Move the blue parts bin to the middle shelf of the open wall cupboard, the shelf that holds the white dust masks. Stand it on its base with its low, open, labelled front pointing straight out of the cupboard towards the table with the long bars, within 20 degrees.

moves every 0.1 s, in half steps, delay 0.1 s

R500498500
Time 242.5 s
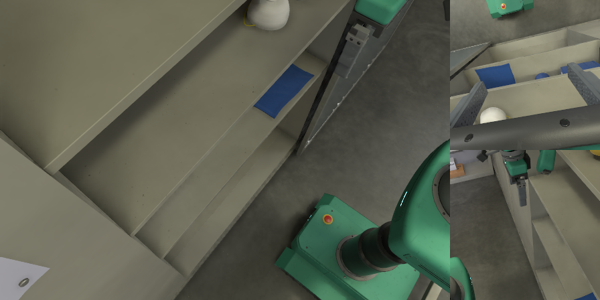C564 R556602344500600500436500423110e609530315

R497500498502498504500
R493508496505494508496
R487516491507490514500
R479524491512488522500
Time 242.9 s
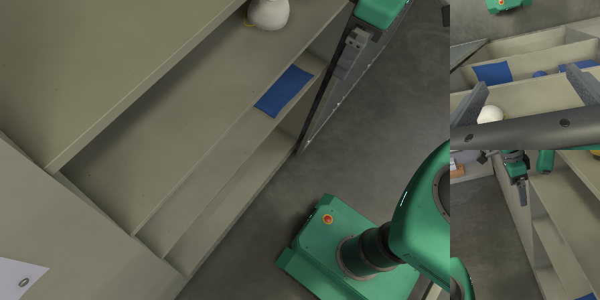C564 R555604343496600502439499421106e610530314

R471526490515484529500
R467532488514482530495
R463530490514482533500
R462530492516482534500
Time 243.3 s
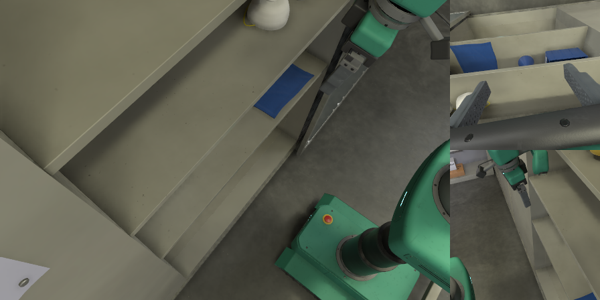C564 R548611341477597510449496414101e616533309

R461530491517482533500
R457530493515482531495
R456530495515482531500
R454528497514482533497
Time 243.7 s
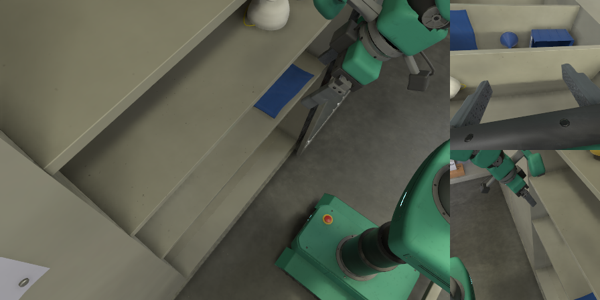C564 R539618340454588515461496408096e621537308

R452528497514480533500
R451530499515480531500
R450528500515482531500
R452528500514484530497
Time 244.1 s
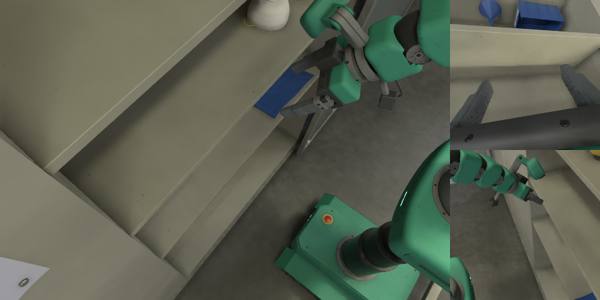C564 R529625340434574516475499403093e621542314

R460518503511486527500
R471512500507490519500
R481504500504494512500
hold
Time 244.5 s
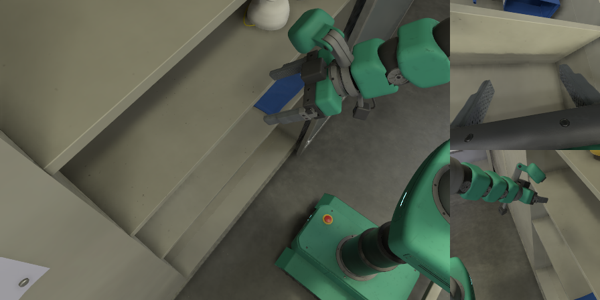C564 R522629340422561515483503401090e617548322

hold
hold
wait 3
R501494498
hold
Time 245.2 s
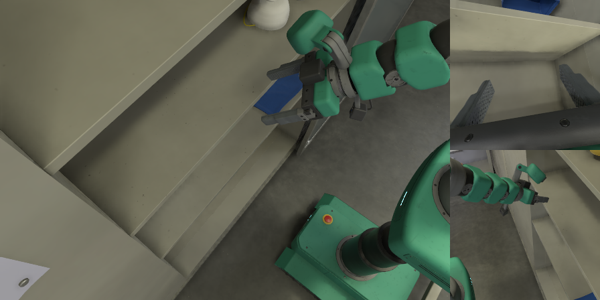C564 R521630340421560515484503401090e617549323

hold
hold
R502498501
R502502501
R500508500e499510497
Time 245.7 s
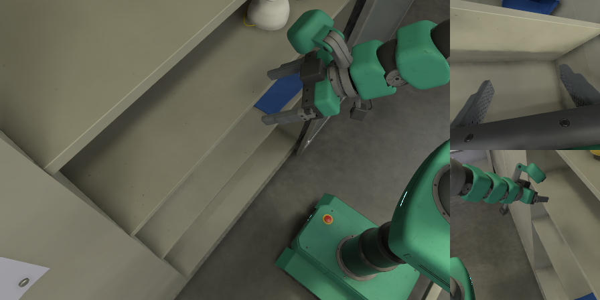C564 R521629340421560515484503401090e617549323

R500514500e499518497
R501520498e501526498
R500526500e501532498
R500534500e500538500
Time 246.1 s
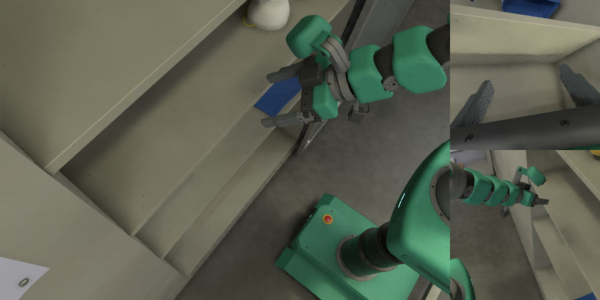C564 R521633340421560515484503401090e617552323

R500540500e499542502
R501546498e496546502
R501550498e494548501
R502546501e497546501
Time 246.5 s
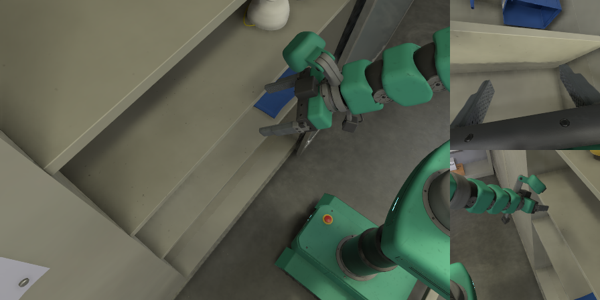C564 R521642340421560515484503401090e616561323

R500544500e499544502
R500540500e499542502
R501536498e501540498
R501536498e501540498
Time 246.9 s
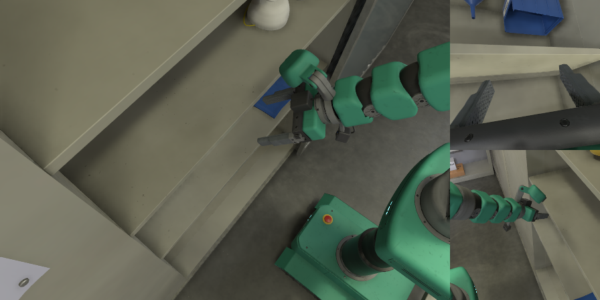C564 R521651340421560515484503401090e616571324

R500536500e501540498
R500540500e500542500
R502538501e502542501
R500540500e500542500
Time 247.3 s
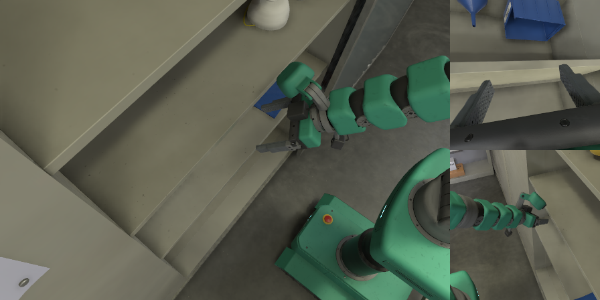C564 R521661340421560515484503401090e616579323

R500538500e500542500
R501538498e501542498
R501536498e503542499
R500540500e500544500
